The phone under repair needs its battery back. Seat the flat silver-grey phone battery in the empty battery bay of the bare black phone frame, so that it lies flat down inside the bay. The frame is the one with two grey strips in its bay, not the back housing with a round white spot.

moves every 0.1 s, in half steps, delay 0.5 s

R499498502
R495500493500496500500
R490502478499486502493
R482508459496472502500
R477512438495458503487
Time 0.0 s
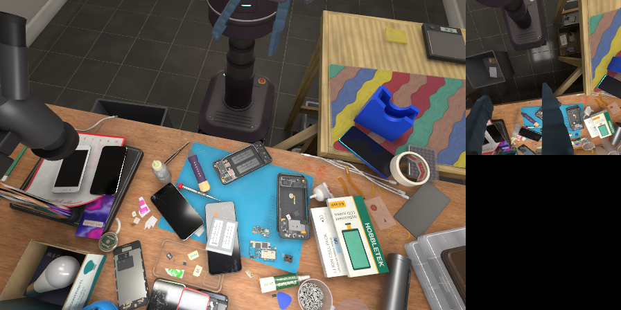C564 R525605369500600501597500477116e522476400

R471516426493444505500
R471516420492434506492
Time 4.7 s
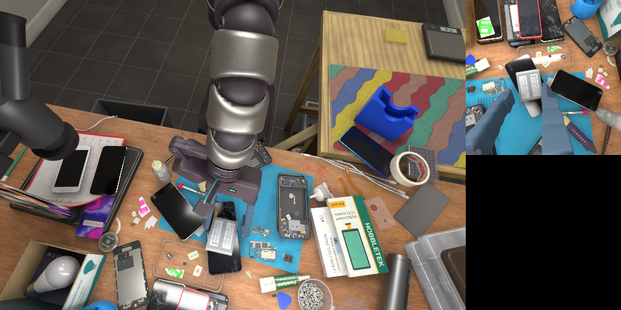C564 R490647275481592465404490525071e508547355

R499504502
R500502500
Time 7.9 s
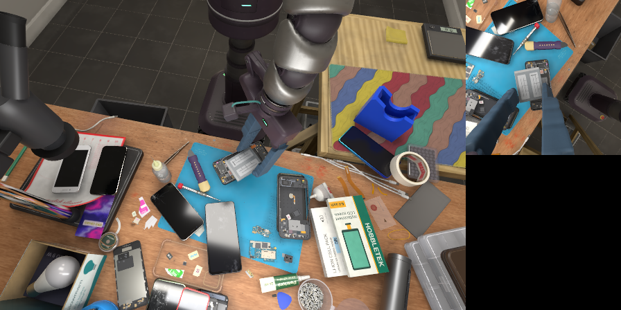C564 R511640320476597496451491587061e529521363

R499500502
hold
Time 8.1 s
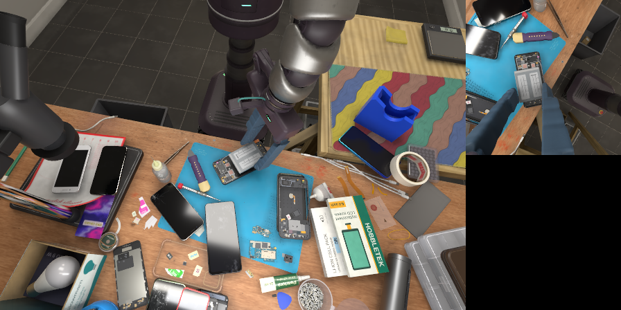C564 R514645327474597500457488589061e531523364

hold
hold
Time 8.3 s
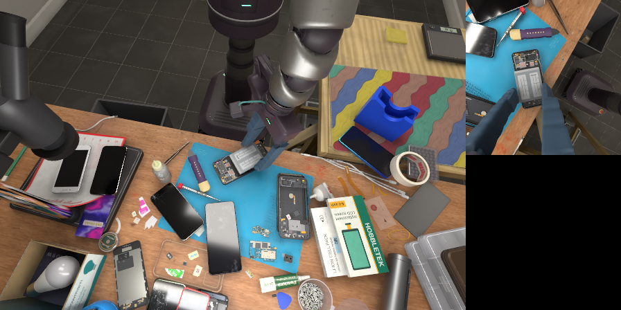C564 R515648327475597501457488590061e531525363

hold
R499496502
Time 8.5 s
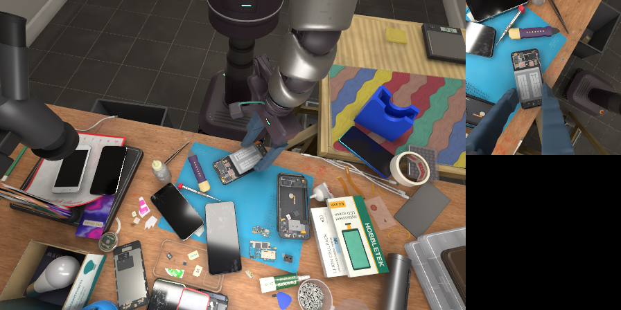C564 R515648327475597501457488590061e531525363

R497496503
hold
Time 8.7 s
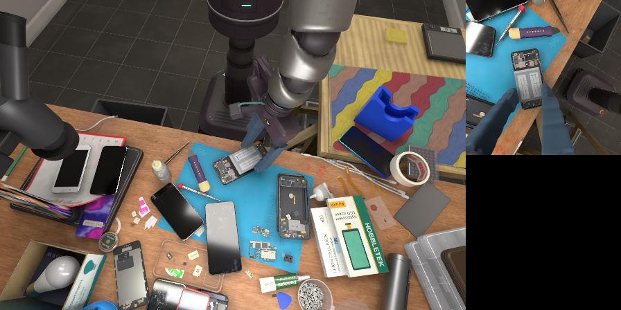C564 R515649327475597501457488590061e531525363

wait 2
R496498502
R493502502501500498500
R492504504
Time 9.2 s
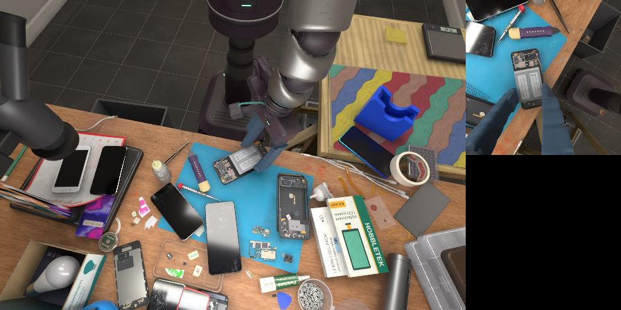C564 R515648327475597501457488590061e531525363

R495504503
R499504504
R500504503
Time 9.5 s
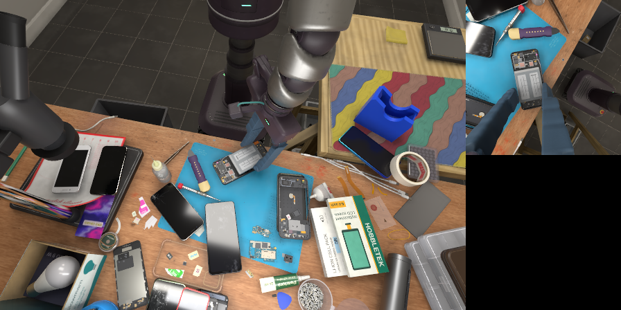C564 R514648327475597501457488590061e531525363

R499504502
R499504502
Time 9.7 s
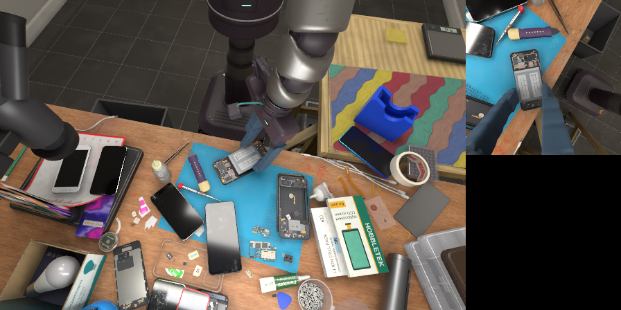C564 R514649327475597501457488590061e530526363

R500504503498500499500
R499494502
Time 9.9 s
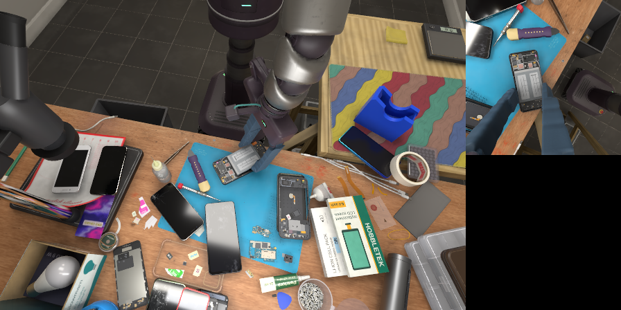C564 R513650327476597502457488590061e530526363

hold
hold
